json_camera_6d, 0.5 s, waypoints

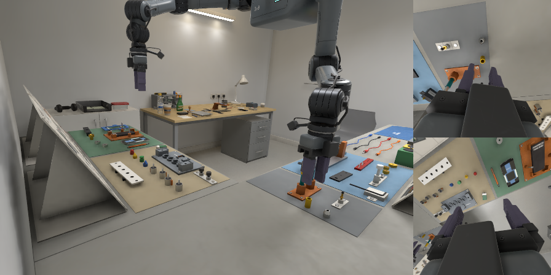R -279 -212 955, -4 96 28, -40 -27 87, 94. L 294 112 627, -4 97 25, -93 6 -37, 36. Base. Camera 360, 4 -96 -28
{"right": {"position": [-0.279, -0.212, 0.955], "rotation": [-0.914, 0.074, -0.399, -0.404, -0.271, 0.874], "gripper": 0.094}, "left": {"position": [0.294, 0.112, 0.627], "rotation": [0.372, 0.249, -0.894, -0.927, 0.060, -0.369], "gripper": 0.036}, "base": [0.000, 0.000, 0.000]}

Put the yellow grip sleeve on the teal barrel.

{"right": {"position": [-0.279, -0.212, 0.956], "rotation": [-0.914, 0.076, -0.399, -0.404, -0.270, 0.874], "gripper": 0.094}, "left": {"position": [0.289, 0.172, 0.644], "rotation": [0.413, 0.268, -0.870, -0.910, 0.075, -0.409], "gripper": 0.036}, "base": [0.000, 0.000, 0.000]}
